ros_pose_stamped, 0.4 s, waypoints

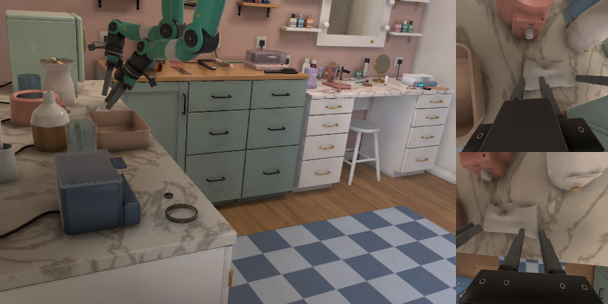R 193 -331 961, 28 18 -94, -19 -95 -24, 30. L 219 -182 961, 45 -39 -80, -18 -92 35, 30. Base. Camera 602 1260 1349, -49 -80 -35, -86 50 7
right_pose: {position: {x: 0.1934, y: -0.3308, z: 0.9611}, orientation: {x: -0.979, y: 0.112, z: -0.133, w: 0.106}}
right_gripper: {position: 0.0304}
left_pose: {position: {x: 0.2187, y: -0.1822, z: 0.9611}, orientation: {x: 0.949, y: -0.045, z: 0.245, w: 0.195}}
left_gripper: {position: 0.0298}
base: {forward: 0.0000, left: 0.0000, turn_left: 0.000}

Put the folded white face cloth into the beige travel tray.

right_pose: {position: {x: 0.1920, y: -0.3323, z: 0.9162}, orientation: {x: -0.980, y: 0.107, z: -0.133, w: 0.107}}
left_pose: {position: {x: 0.2194, y: -0.1809, z: 0.9168}, orientation: {x: 0.975, y: -0.070, z: 0.162, w: 0.135}}
base: {forward: -0.0002, left: 0.0001, turn_left: 0.000}
